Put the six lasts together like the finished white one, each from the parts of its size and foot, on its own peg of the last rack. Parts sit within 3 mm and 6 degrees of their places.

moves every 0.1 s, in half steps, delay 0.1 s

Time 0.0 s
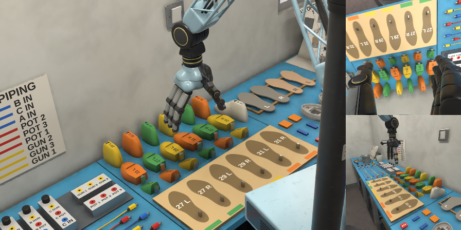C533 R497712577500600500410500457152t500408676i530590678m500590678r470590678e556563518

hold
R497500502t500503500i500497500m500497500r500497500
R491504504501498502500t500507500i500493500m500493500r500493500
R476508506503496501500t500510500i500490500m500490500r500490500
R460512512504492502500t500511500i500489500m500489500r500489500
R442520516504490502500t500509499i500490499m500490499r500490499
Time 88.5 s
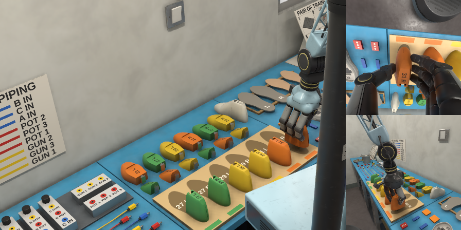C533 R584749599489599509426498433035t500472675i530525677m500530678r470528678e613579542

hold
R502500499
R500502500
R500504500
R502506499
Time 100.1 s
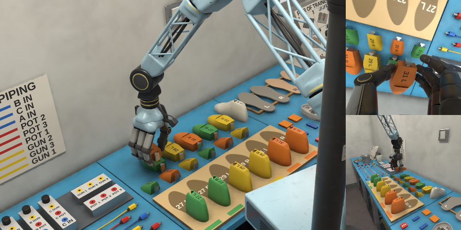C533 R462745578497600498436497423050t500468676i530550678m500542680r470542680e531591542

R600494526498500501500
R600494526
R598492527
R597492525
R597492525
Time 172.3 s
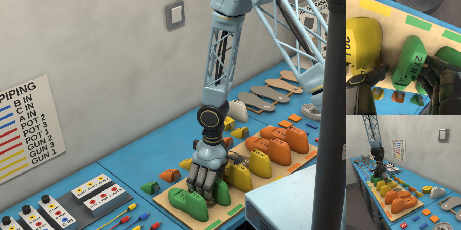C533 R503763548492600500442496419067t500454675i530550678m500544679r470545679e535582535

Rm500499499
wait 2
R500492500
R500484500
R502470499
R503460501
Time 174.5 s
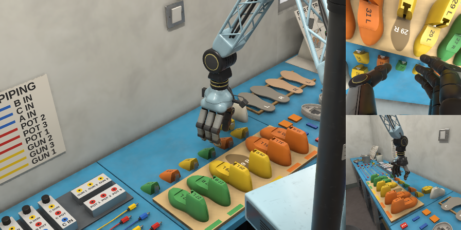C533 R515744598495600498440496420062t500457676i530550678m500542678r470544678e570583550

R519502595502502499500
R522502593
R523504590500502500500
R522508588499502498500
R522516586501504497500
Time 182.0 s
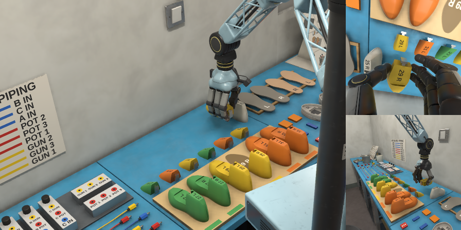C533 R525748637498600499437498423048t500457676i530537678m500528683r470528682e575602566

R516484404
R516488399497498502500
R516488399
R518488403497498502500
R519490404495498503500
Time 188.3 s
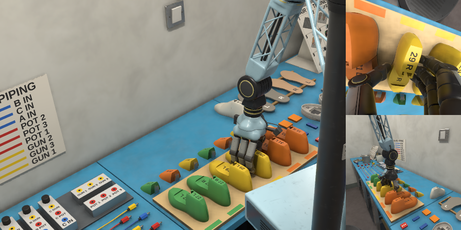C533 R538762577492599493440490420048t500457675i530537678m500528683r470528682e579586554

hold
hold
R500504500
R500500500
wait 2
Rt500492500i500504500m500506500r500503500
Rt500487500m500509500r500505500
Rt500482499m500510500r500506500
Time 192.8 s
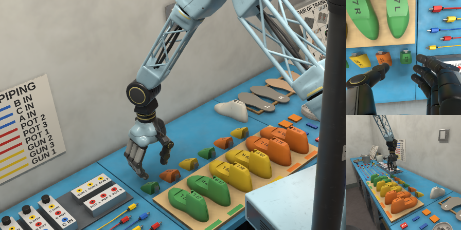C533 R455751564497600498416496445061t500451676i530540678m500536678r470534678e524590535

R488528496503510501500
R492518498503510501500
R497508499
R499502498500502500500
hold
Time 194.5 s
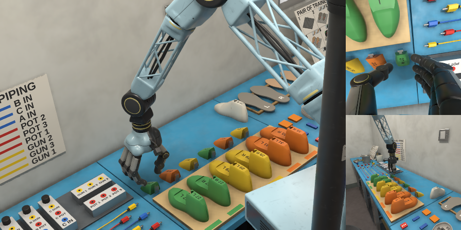C533 R452756563497600499412497452050t500461676i530527678m500535678r470544678e517594534

R501516502
R502522499500502500500
R503528501500502500500
R503528501500504500500
R503526501
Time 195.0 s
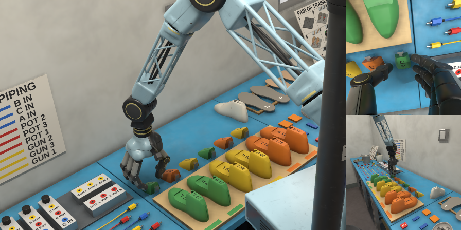C533 R453762563497600499411497454050t500461676i530527678m500535678r470544678e515597535

R503524501500502500500
R503518501
R501510502
R500504500
hold
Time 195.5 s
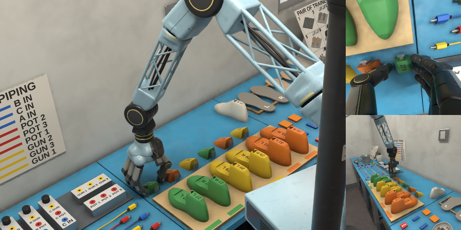C533 R453767563497600499411497455050t500461676i530527678m500535678r470544678e512601537

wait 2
Rt500512500i500494501m500492500
hold
Ri500494501m500492500
Rt500507500i500492500m500491500
Rt500510499
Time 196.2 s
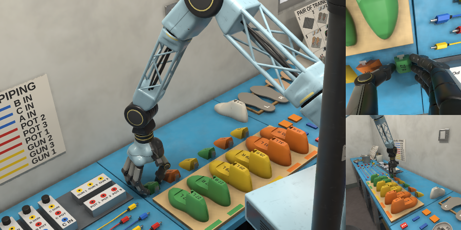C533 R453767563497600499411497455037t500469676i530523680m500529679r470544678e512601537

R500500500500502500500t500513498i500491499m500490499
Rt500517496i500491498
Rt500520494
Rt500522493
Rt500523492
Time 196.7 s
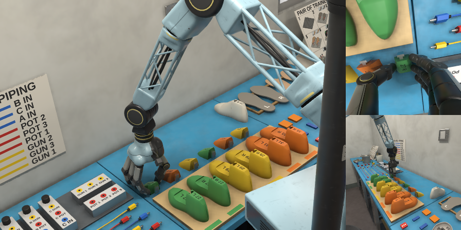C533 R453767563497600499410497456035t500471677i530522681m500529680r470544678e512601537

R500504500
hold
R500504500
R500498500
R500492500
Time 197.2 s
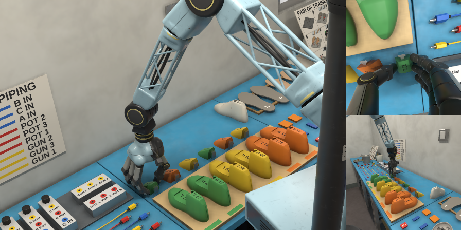C533 R453766563497600499410497456034t500474676i530524681m500531681r470544678e513601537

R500488500
R500486500
hold
R500496500
hold
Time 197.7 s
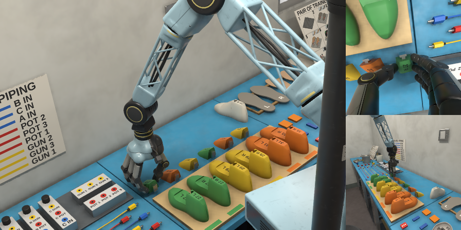C533 R453764563497600499410497456034t500475676i530526682m500533681r470544678e513599536

hold
R500494500
R500486500
R500472500
R502462499498500501500
R502446499
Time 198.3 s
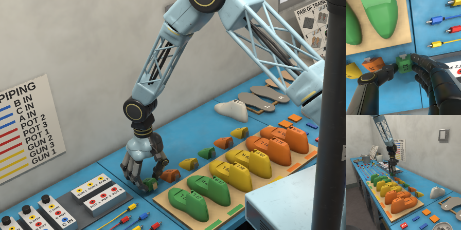C533 R453761563497600499410497456034t500475676i530526682m500533681r470544678e515597535

R507436500498500504500
R528436499
R558448501497502502500
R577466498497502502500
R590482496497502502500
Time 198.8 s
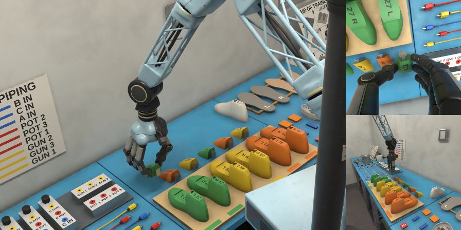C533 R459746563495600498410494456034t500475676i530526682m500533681r470544678e526586533

R597490495497500502500
R597490495495500503500
R593492490
R588494481497502502500
R574498471
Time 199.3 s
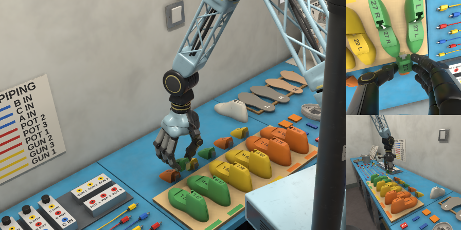C533 R484743561492600495410490457034t500475676i530526682m500533681r470544678e544576533

R562502467497500502500
R546506468
R536506474
R524504482497502499500
R514502489
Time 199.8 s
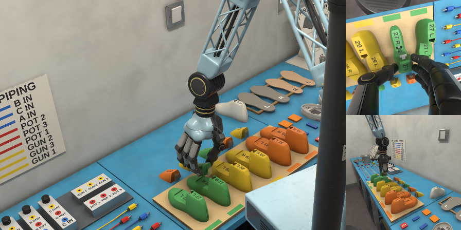C533 R499743553490599494410488458034t500475676i530526682m500533681r470544678e553572532

R507500496
hold
hold
hold
R503502501
R503504501
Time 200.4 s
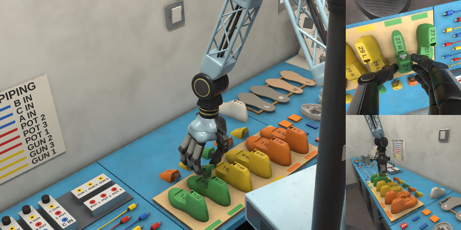C533 R501743552490599493410488459034t500475676i530526682m500533681r470544678e554572532

R503506501501500502500
R501504502
R501502502
hold
hold
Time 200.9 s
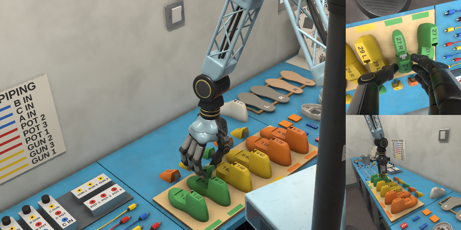C533 R501745552489599493410487459034t500475676i530526682m500533681r470544678e554572532

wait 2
R499502498
R499504498
R498504501
R498504501
R500504500
R502504499
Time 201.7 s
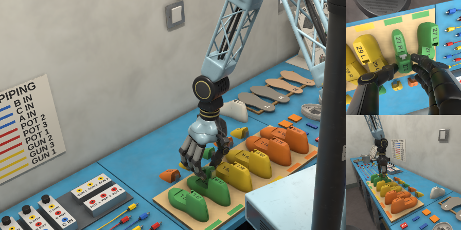C533 R501746552489599493410487459034t500475676i530526682m500533681r470544678e553573533

R503504501
hold
hold
hold
R499502498
R499506498
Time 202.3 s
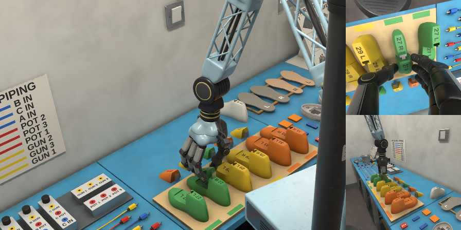C533 R501746552489599493410487459034t500475676i530526682m500533681r470544678e553573534

R499510498
R500512500
R500512500
R500512500
R500512500
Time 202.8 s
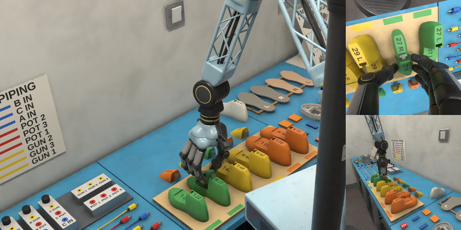C533 R501749552489599493410487459034t500475676i530526682m500533681r470544678e552575535

R500512500
hold
hold
hold
hold
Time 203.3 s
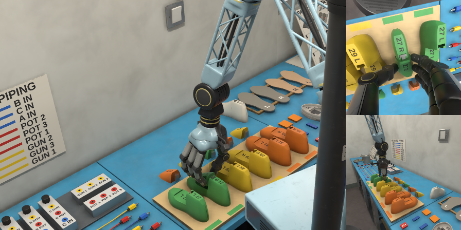C533 R501751552489599493410487459034t500475676i530526682m500533681r470544678e550577536

R500508500
R502516499
R502518499
R500512500
R500508500
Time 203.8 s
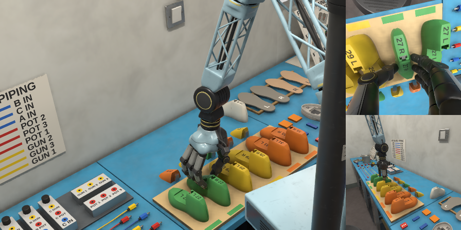C533 R501754552489599493410487459034t500476676i530526682m500533681r470544678e549578538

R502508499
R502506499
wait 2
R500502500
R500500500
hold
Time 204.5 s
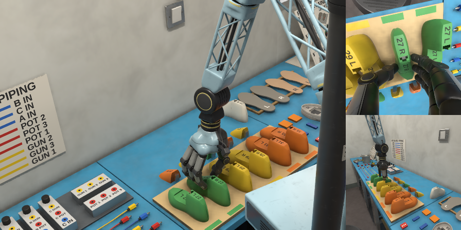C533 R501755552489599493410487459034t500476676i530526682m500533681r470544678e548579539

hold
Rt500487500i500509500m500510500
Rt500488499m500511500
hold
Rt500486499i500506499m500507499
Rt500493500i500502498m500501498
Rt500497501i500502498m500500498
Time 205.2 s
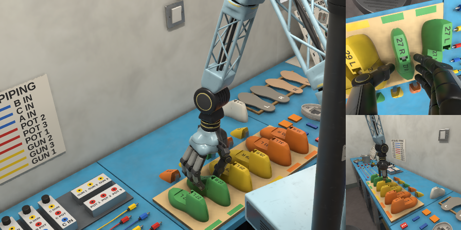C533 R501755552489599493410487459056t500464675i530535682m500543681r470544678e548579539

Ri500500498m500499498
Ri500499498
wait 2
R500492500
R500484500
R500472500
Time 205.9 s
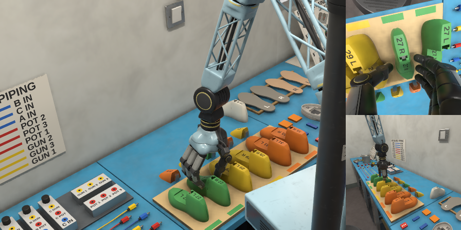C533 R501754552489599493410487459058t500461676i530534678m500543679r470544678e548579538

R497462502e513474475
R488450508
R479448516
R459468536501498497500
R438494552502498496500
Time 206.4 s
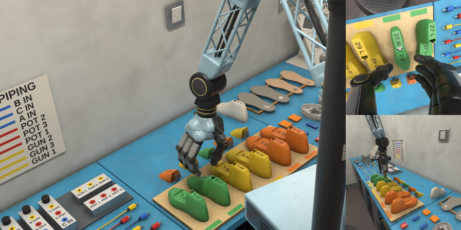C533 R498742555489599494410488458058t500461676i530534678m500543679r470544678e553572532

R424506559502498496500
R425506561502498496500
R427506564503498498500
R428514561503498498500
R442528547503496498500
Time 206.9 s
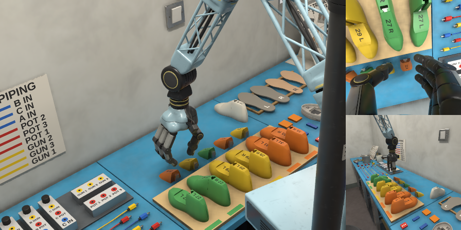C533 R479744571493600495410491456058t500461676i530535678m500543679r470544678e542580537

R460542533505496497500
R476548518
R485544507506498498500
R496532500505498497500
R499518498503498498500
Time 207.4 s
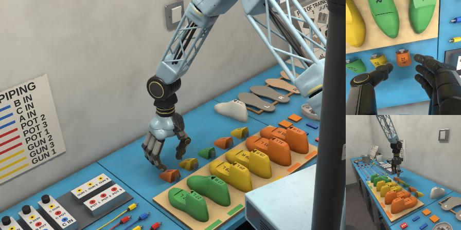C533 R470755577496600498411496454058t500461676i530535678m500543679r470544678e531591542

R500508500
R501502502
hold
hold
R502504499
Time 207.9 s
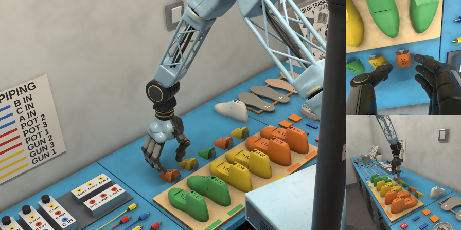C533 R470756577497600499412497453058t500461676i530535678m500543679r470544678e528593542

R502510499
R500516500
R500522500
R500526500
R500528500
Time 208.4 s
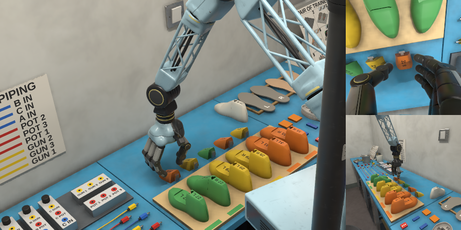C533 R470760577497600499412497453058t500461676i530535678m500543679r470544678e527595543

R500526500
R500524500
R502518499
R502512499
hold
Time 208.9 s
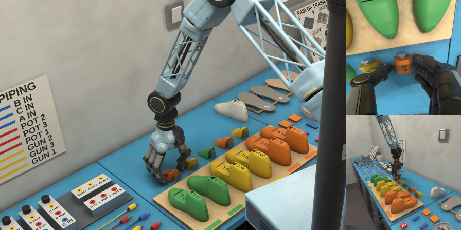C533 R470767577497600498412497453058t500461676i530535678m500543679r470544678e525599545

R500502500
hold
hold
R500498500t500512500i500491500m500490500
Ri500492500
Ri500492500m500490500
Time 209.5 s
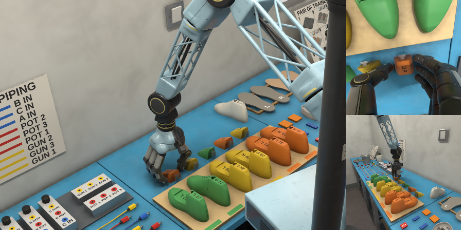C533 R470767577497600499412497453056t500463676i530533678m500542679r470544678e524600546

Rt500507500i500491500m500490500
Rt500509499m500490499
Rt500513498i500491499
Rt500516497i500490498m500491498
Rt500519495
Rt500521493
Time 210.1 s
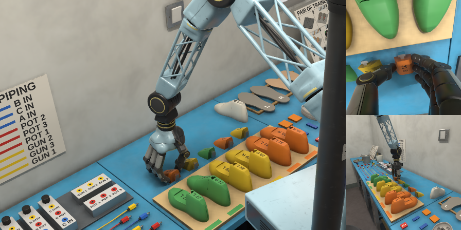C533 R470767577497600499412497453040t500471677i530527680m500534680r470544678e524599545

Rt500522492
R500502500
hold
hold
R500496500502500499500
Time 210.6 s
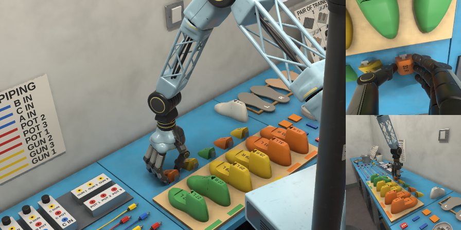C533 R470767577497600498412496453039t500473676i530530680m500536680r470544678e525599546

R500490500
R500486500
R500484500
hold
R500496500
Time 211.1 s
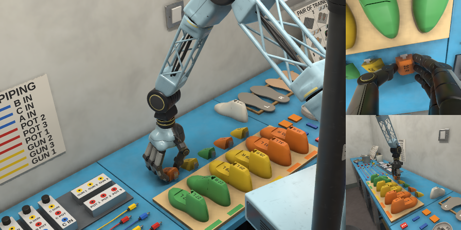C533 R470764577497600499412497453039t500475676i530531681m500537680r470544678e525597544

hold
hold
R500492500
R500484500
R500470500
R502458499
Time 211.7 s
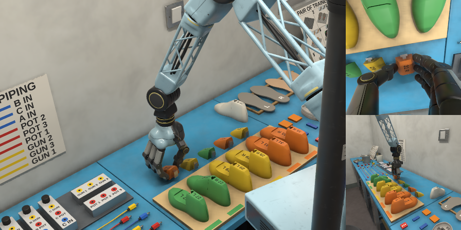C533 R470761577497600499412497453039t500475676i530531681m500537680r470544678e526596544

R504444500498500501500
R512438504
R538446518498502501500
R566462529
R587480539
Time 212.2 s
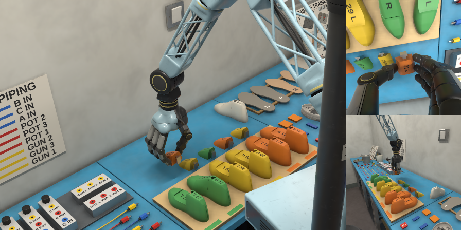C533 R476748579496600499411496454039t500475676i530531681m500537680r470544678e534587540

R595492543497500502500
R594494546
R596494545497502499500
R593492544
R593492544498502501500
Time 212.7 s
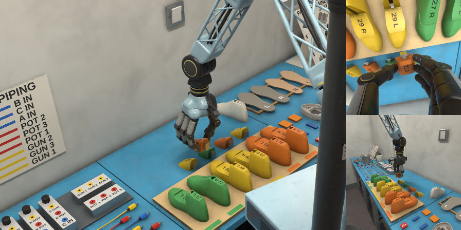C533 R501745591496600497411495454039t500475676i530531681m500537680r470544678e552583545

R593494544498502501500
R592494543
R589494542498502501500
R593494544
R594496546
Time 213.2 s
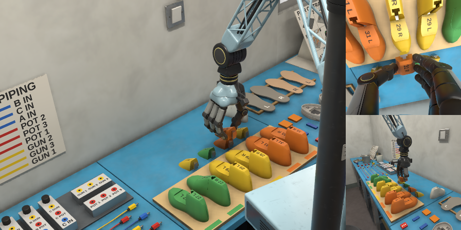C533 R525743602494600496411493456039t500475676i530531681m500537680r470544678e570582549

R592496546
R589494542498502501500e552506507
R592494538
R593498530
R593502518
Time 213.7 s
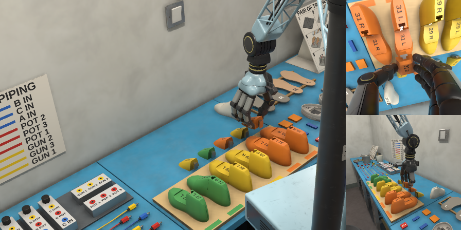C533 R550742614493600495410492457039t500475676i530531681m500537680r470544678e586583551

R586504504500502500500
R578504495
R563504490
R548502493497500499500
R532502494
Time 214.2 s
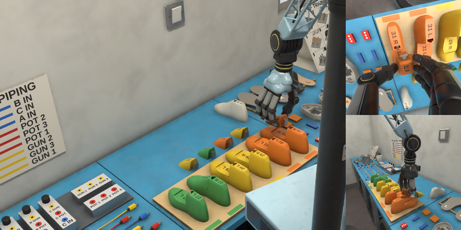C533 R571743614493600495410491457039t500475676i530531681m500537680r470544678e599583550

R518502495
R509500496
hold
hold
hold
R499500498501500502500
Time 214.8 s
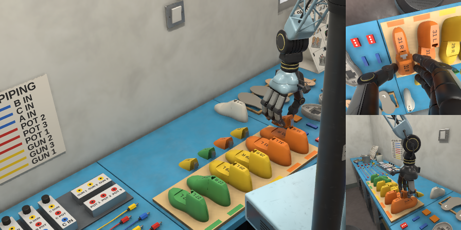C533 R574743613493600494410491457039t500475676i530531681m500537680r470544678e602583550

R499502498
R502504499501502502500
R500504500
hold
hold
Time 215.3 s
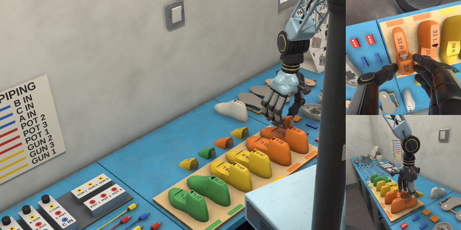C533 R575744613492600494410490458039t500475676i530531681m500537680r470544678e603584550

hold
R500500500
hold
R500502500
R500504500
R500504500
R500504500
hold
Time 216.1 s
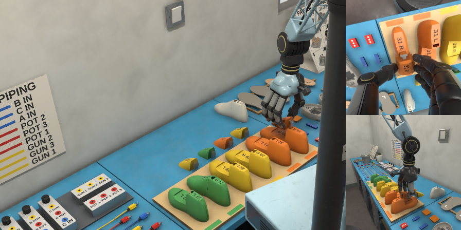C533 R574745613492600494410490458039t500475676i530531681m500537680r470544678e603584550

R501502497
R501502497
R500504500
hold
hold
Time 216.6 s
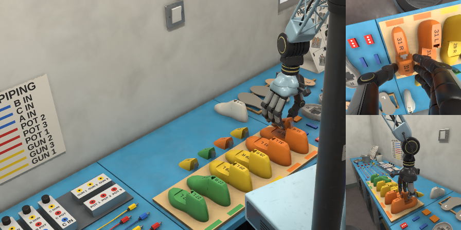C533 R574746613492600495410490458039t500475676i530531681m500537680r470544678e603585551

hold
R500502500
R502506499499500503500
R502510499
R500512500
R500514500
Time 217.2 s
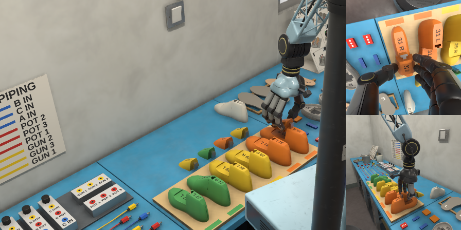C533 R575747613491599494410489458039t500475676i530531681m500537680r470544678e604586551

R500514500
R500512500
R499510498
R500506500
hold
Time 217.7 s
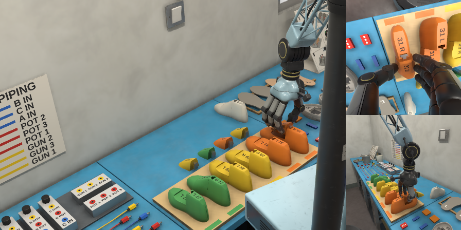C533 R574751613491599494410489458039t500475676i530531681m500537680r470544678e604588553

hold
hold
R502504499
R502510499
R500514500
R500514500
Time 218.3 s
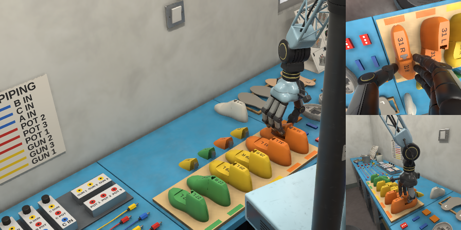C533 R575752613491599494410489458039t500475676i530531681m500537680r470544678e604589554

R500510500
R500508500
R499510498
R499510498
hold
